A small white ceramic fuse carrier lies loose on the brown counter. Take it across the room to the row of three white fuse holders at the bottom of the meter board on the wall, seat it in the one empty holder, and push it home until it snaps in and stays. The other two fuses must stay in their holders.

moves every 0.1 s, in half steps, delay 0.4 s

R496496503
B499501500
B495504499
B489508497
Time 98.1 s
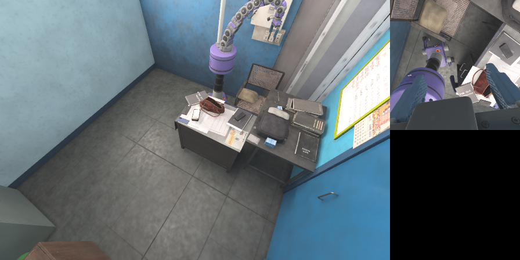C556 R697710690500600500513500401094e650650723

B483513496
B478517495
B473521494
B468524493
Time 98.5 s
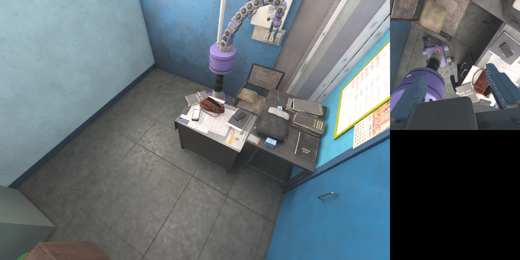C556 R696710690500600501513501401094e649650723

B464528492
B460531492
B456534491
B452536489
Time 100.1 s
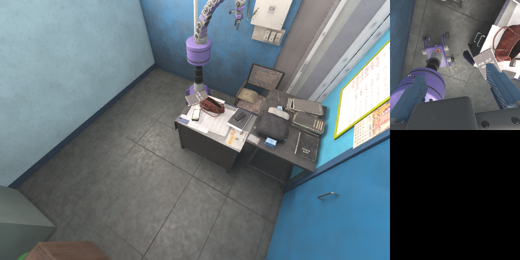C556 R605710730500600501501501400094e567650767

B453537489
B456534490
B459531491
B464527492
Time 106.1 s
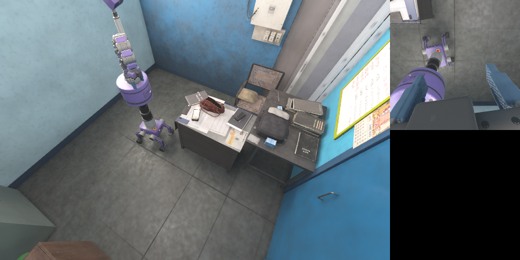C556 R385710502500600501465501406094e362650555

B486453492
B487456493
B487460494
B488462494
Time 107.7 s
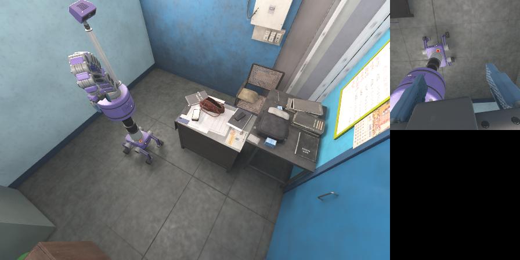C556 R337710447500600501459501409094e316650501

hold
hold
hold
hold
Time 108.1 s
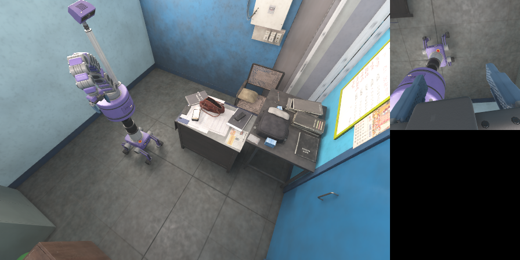C556 R337710446500600501458501409094e315650499

hold
hold
hold
hold
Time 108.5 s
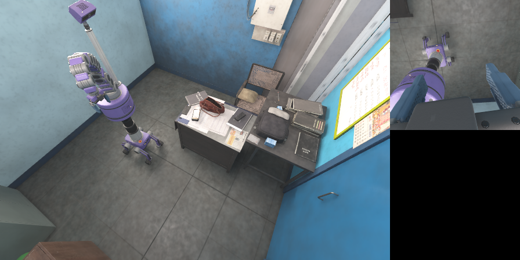C556 R337710446500600501458501409094e315650499

B502499500
B505497499
B508495498
B511493497
B515491497
B518489496
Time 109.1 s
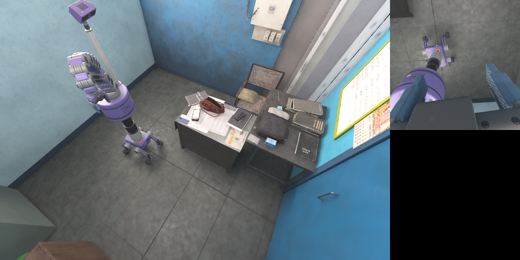C556 R337710446500600501458501409094e315651498

B521488495
B524486495
B527484495
B530482494
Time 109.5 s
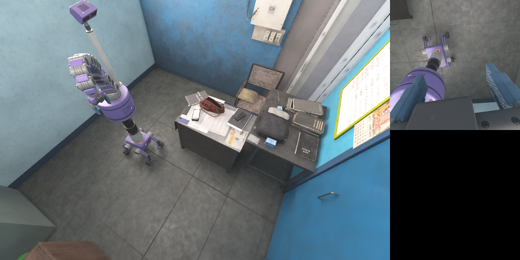C556 R339709442500600500458500409094e318651493

B532481493
B535479492
B538477491
B541476491
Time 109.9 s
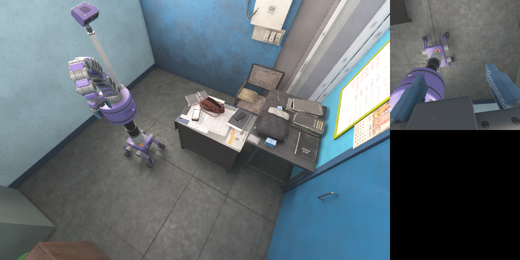C556 R344709431500600500456500410094e323651483

B543474491
B545472490
B547471490
B550470489
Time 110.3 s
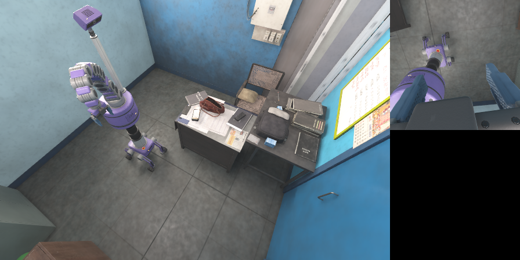C556 R351709416500600500454500411094e331651468

B552469489
B554468488
B555466488
B557465487
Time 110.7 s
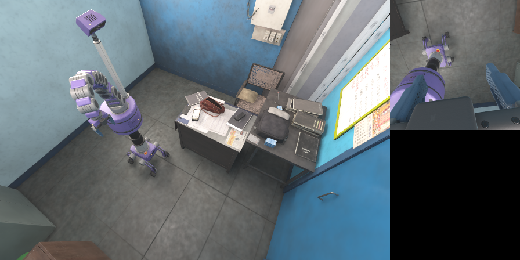C556 R359709395500600500452500412094e341651448

B559464487
B560464487
B561463487
B563462486
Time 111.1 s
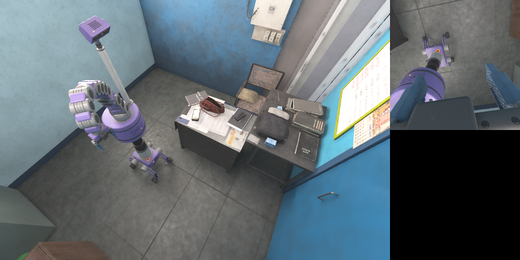C556 R369709370500600500449500414094e352651424

B564461486
B564461486
B565460486
B566460486
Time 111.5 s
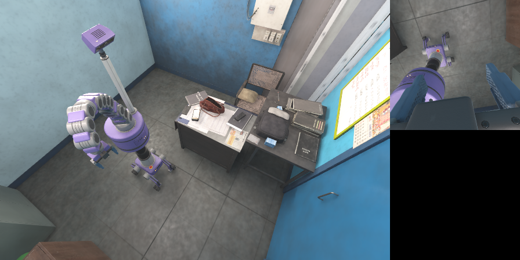C556 R378710342500600500445501416094e364651396

B566460486
B566460485
B566460485
B566460485
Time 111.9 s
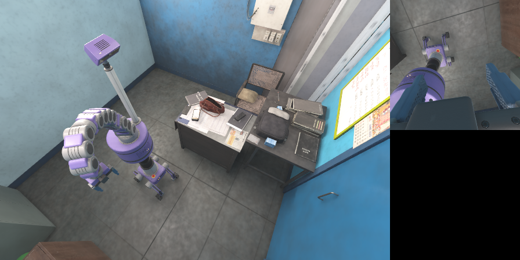C556 R387710311500600500442500419094e375651366

B566460486
B566460486
B565460486
B564460486
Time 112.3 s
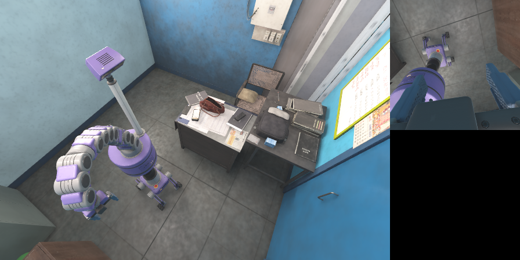C556 R394710279500600500438501421094e385651334

B563461486
B563462486
B562463486
B560464487
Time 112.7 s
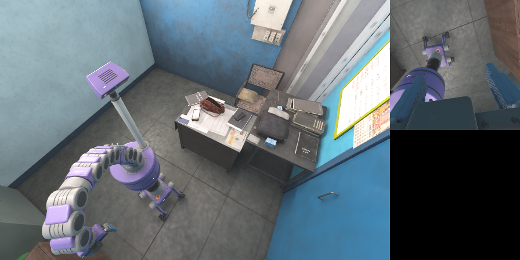C556 R401710247500600500435500424094e393651303

B559464487
B557465488
B556466488
B554467488
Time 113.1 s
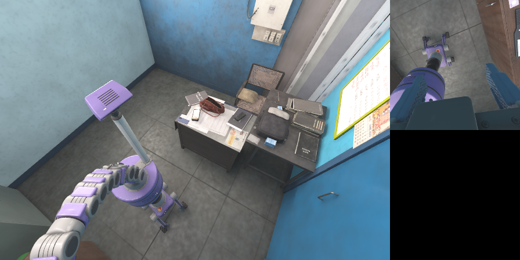C556 R405710215500600501432501427094e400651272

B552469489
B550470489
B548471489
B545472490
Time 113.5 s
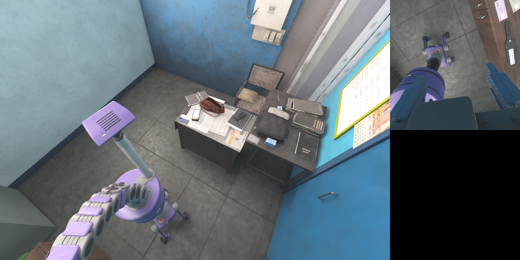C556 R408710187500600501429501429094e405651244

B543474491
B541476491
B538477492
B535479492
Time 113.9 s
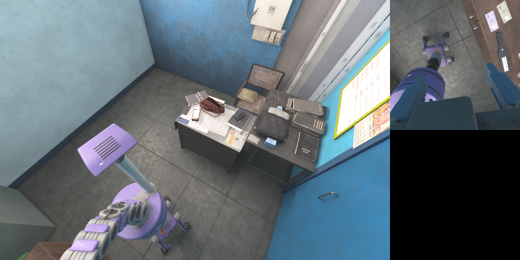C556 R410710162500600500427501432094e409650219

B533480493
B530482493
B527484494
B524486495
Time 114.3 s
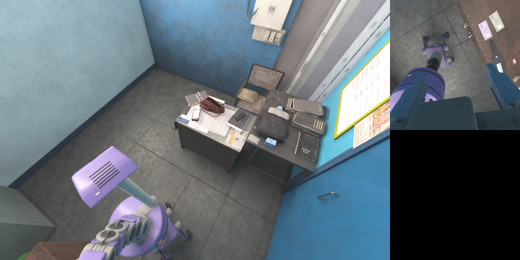C556 R411710141500600501425501434094e412650198

B521487496
B518489496
B515491496
B512493497
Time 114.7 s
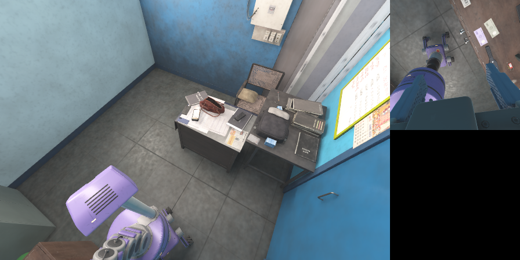C556 R411710126500600501424501435094e413650183

B509495498
B506497499
hold
hold
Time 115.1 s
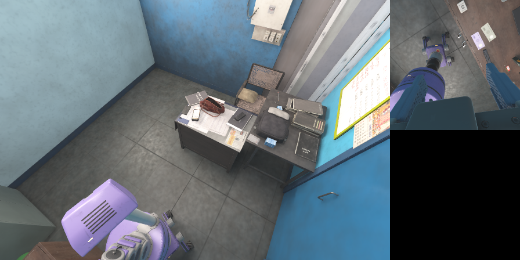C556 R411710117500600501423501436094e414650174

hold
hold
hold
hold
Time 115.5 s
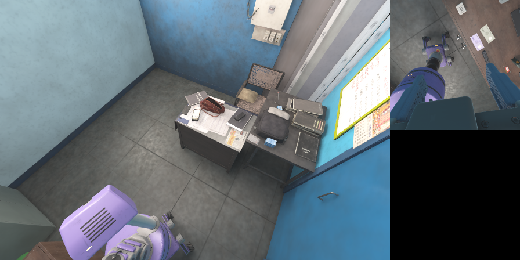C556 R411710114500600501423501437094e414650171

hold
hold
hold
R500524500500498500484
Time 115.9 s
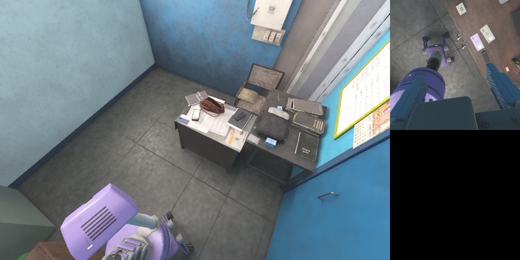C556 R411710114500600500423501436094e414650171

R501556494500496500500
R501580486500494500500
R501594482498494500500
R498602480498492500500
R501606482500492500500
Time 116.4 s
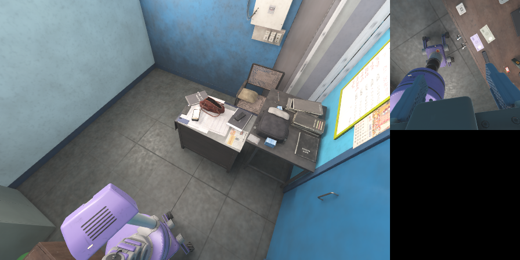C556 R411712114500600501423501436088e414651170

R500606480498492500500
R498606478498492500500
R498606480498492500500
R499608482498492500500
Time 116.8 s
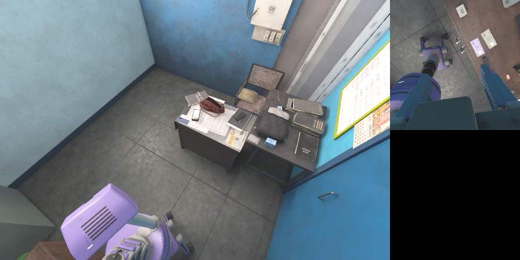C556 R411732109501600501426501432078e415658166

R500606480498494500500
R498602478498494500500
R498602480498492500500
R498604480498492500500
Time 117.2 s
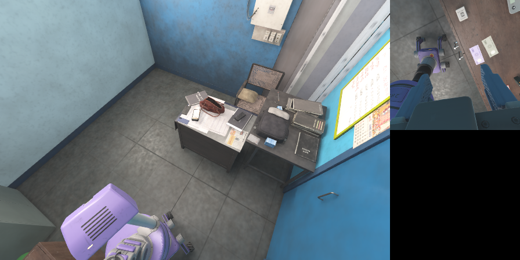C556 R411756104501600501430501428078e415668157

R500602478496492501500
R502602479496492501500
R502602477496492501500
R500604480498494500500
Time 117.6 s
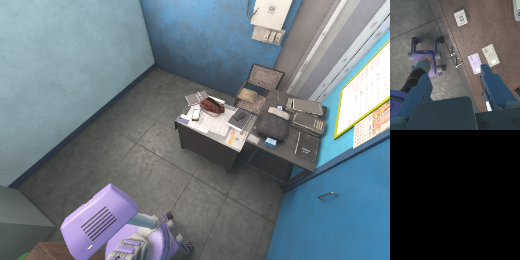C556 R411779099501600502434502425078e414682146

R500606480498494500500
R501608484498492500500
R501606484
R501606486496494499500
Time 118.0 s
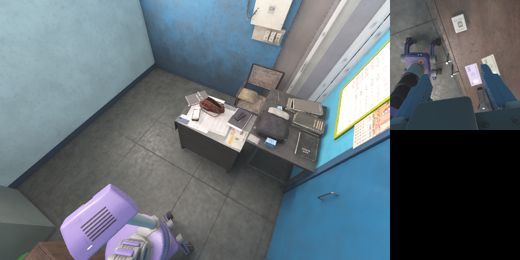C556 R411802094500600501439501421078e414698136

R502604487496494499500
R504604487498494500500
R503604485
R502604487496496501500e489606484
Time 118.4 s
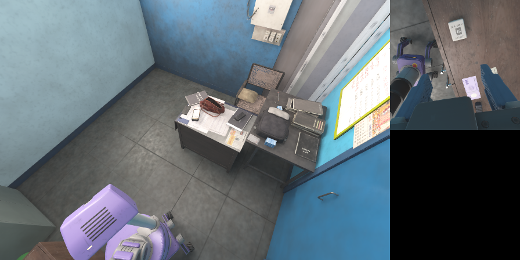C556 R411826089500600502443501418078e413717126

R498592490496496501500
R499576494498496498500
R501556494
R501536496
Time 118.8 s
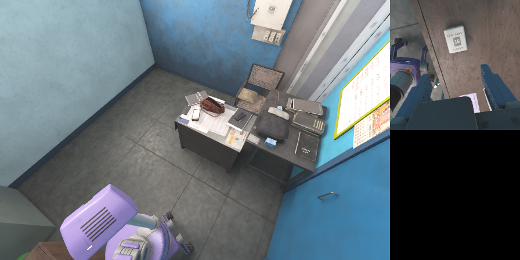C556 R411849086500600502446502416078e412738120

R498516500
hold
hold
R500496502
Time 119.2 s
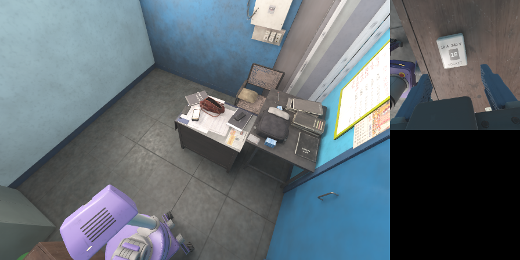C556 R411867084500600501448501414078e410755118

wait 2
R501494504
hold
R501494504
hold
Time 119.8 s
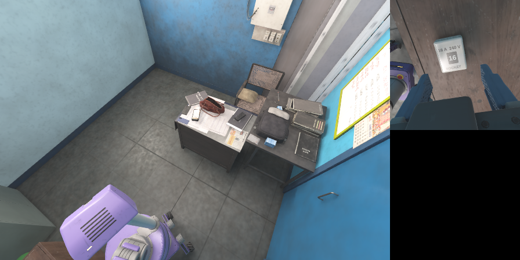C556 R411869083500600501448501415078e409757118

hold
hold
R510510500500500500497
R518524497
R522534496498498500500
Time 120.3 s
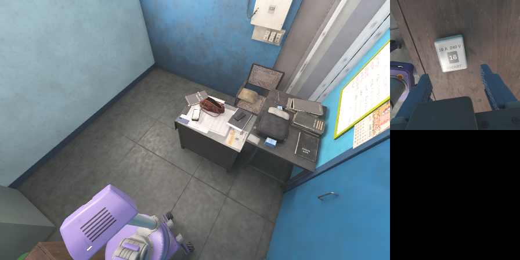C556 R411869083500600500448501415078e409757118

R518540497
R510542500
R502538502
R500528502
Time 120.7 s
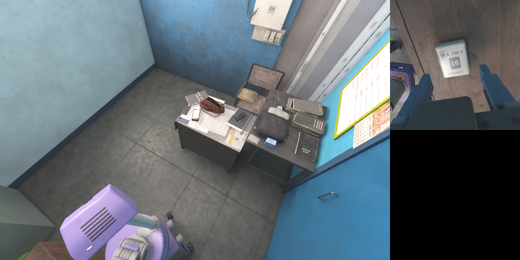C556 R413872083500600501448501414075e411760117

R500516502500500500491
R500508500
R502504502498500500500
hold
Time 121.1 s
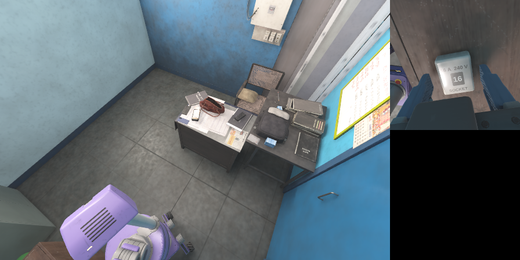C556 R415882082500600501449501414075e412770117

R500498502
hold
R500496502500500500460
R501496504500500500460
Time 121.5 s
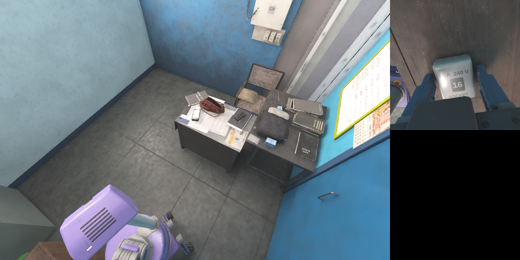C556 R415884082500600500449500414066e412773117

R501496504500500500460
R500496502500500500460
R500496502500500500490
R500496502500500500490
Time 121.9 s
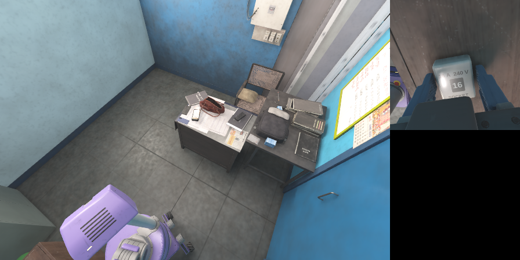C556 R415884082500600500449500414059e412773117

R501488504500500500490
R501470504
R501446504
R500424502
